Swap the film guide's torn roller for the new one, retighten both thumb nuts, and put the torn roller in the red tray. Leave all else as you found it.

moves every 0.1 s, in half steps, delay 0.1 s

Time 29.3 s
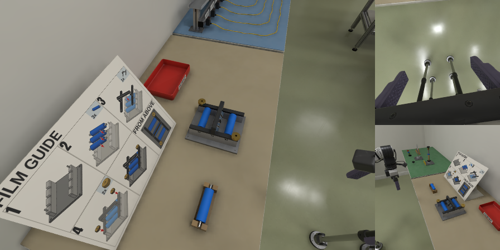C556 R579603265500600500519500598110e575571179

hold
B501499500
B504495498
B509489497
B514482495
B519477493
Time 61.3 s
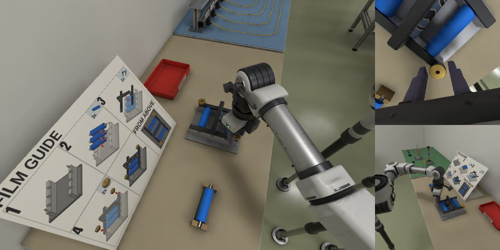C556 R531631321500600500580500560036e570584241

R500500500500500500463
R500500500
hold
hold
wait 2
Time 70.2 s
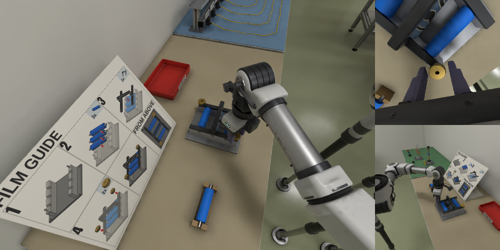C556 R531630322500600500580500561037e569585241

hold
hold
hold
hold
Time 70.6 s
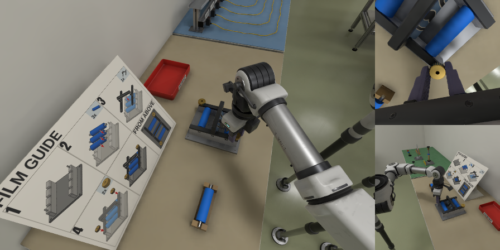C556 R531630322500600500580500560026e569585241

R501500502500488500500
R501500502500468500500
R501500502500442500500
R500500500500418500500
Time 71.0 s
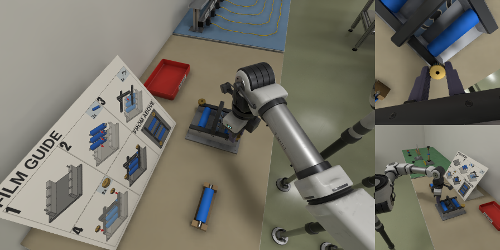C556 R531630322500600500570500571026e569585241

R500498500500400500500
R500498500500394500500e502494499
R501498502500394500500
R501498502500394500500
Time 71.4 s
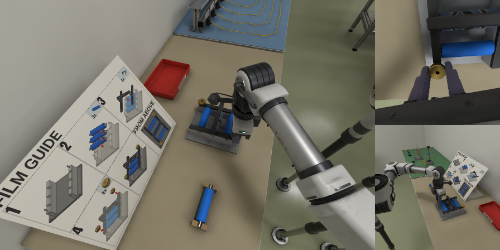C556 R531630322500600500509500600026e570583241

R501498502500394500500
R501498502500394500500e500494500
R500496500500394500500
R500496500500392500500
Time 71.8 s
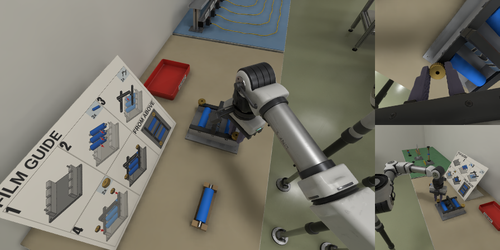C556 R531630321500600500439500579026e570582240

R500496500500392500500
R498496501500394500500
R498496501500394500500e497494503
R500496500500394500500
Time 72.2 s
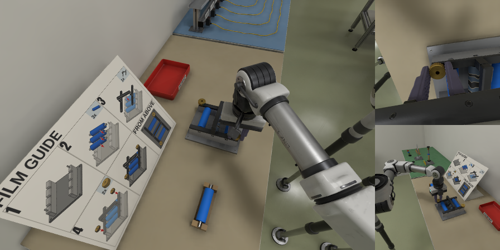C556 R531630321500600500401500516026e570580240

R500496500500394500500
R498496501500394500500
R498496501500392500500
R498496501500392500500
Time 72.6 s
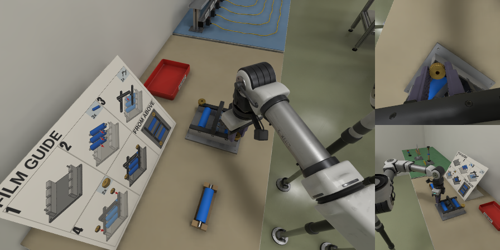C556 R531630321500600500417500445026e570578240

R498496501500394500500e498490501
R498496501500394500500
R498496501500394500500
R498496501500394500500
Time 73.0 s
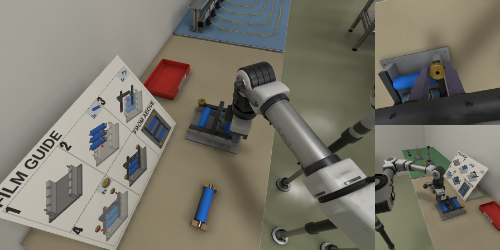C556 R531630322500600500477500403026e570576240

R498496501501394502500e501490502
R498496501501392502500
R498496501500392500500
R498494501500394500500
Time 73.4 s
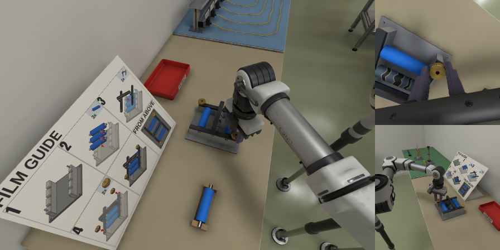C556 R531630322500600500550500413026e571573240

R498494501500394500500e502488499
R498494501500394500500
R500494500500404500500
R500494500500424500500
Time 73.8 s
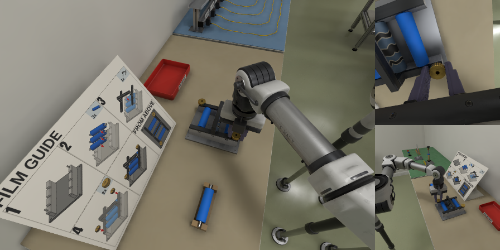C556 R531630322500600500592500461026e571570241

R500494500500452500500
R500494500500478500500
hold
hold
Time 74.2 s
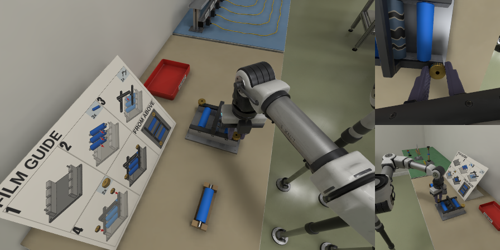C556 R531630322500600500600500498026e571568241

R500494500500500500515
R500494500500500500511
hold
hold
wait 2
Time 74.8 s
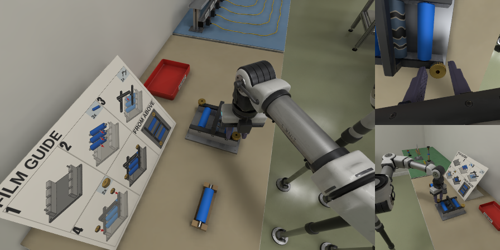C556 R531629322500600500600500499037e571568241

R500502500500502500500
R500502500500520500500
R500502500500544500500
R500500500500572500500
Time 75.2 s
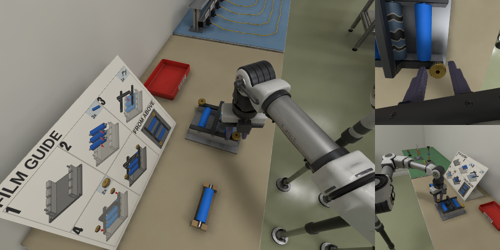C556 R531630322500600500599500489037e571568241

R500500500500592500500e497518500
R500500500500604500500
R500500500500606500500
R500500500500606500500
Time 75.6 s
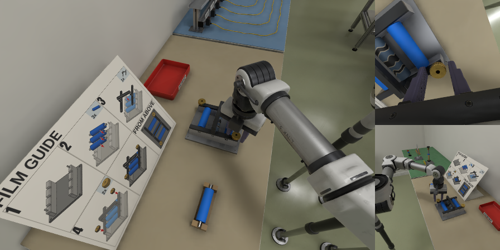C556 R531630322500600500573500432037e571571241

R500500500500606500500
R500500500500606500500e499520498
R500500500500606500500
R500500500500608500500
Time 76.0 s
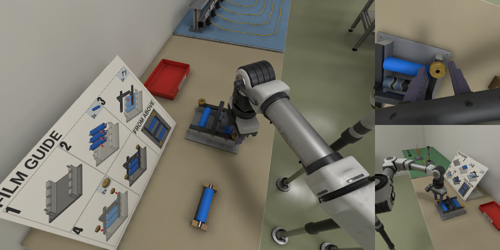C556 R531630322500600500507500400037e570574241

R500500500500608500500
R500500500500606500500
R500500500500606500500
R500500500500606500500
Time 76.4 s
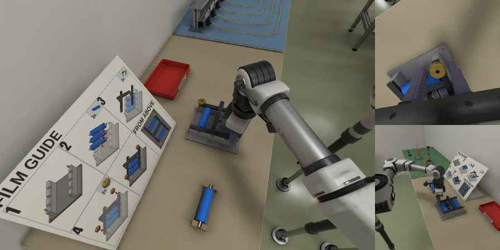C556 R531630322500600500437500422037e570576240

R500500500500606500500e499520498
R500502500500606500500
R498502501502606499500
R500502500500606500500
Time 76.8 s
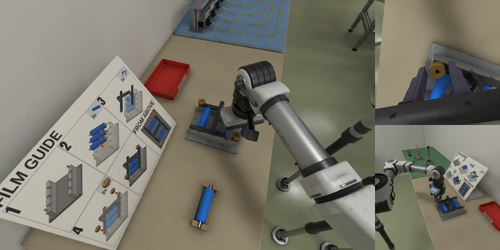C556 R531630322500600500401500486037e570579240

R500500500500606500500
R500500500500606500500
R500500500500606500500e498514501
R500500500500606500500
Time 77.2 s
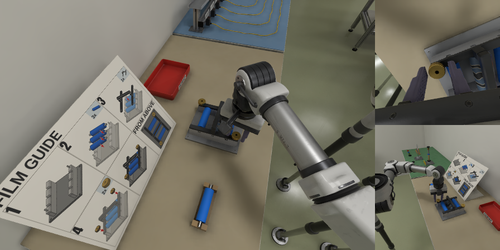C556 R531630322500600500418500557037e570580241

R500500500500606500500
R500498500500606500500
R500500500500606500500
R500500500500608500500
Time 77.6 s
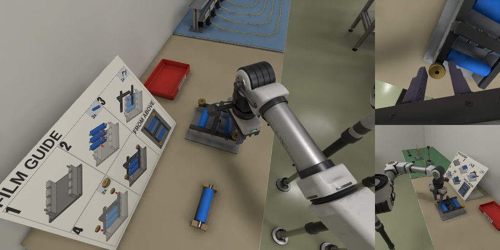C556 R531630322500600500479500598037e570582241

R500500500498608501500
R500500500498606501500e497510503
R500500500500602500500
R500502500500586500500
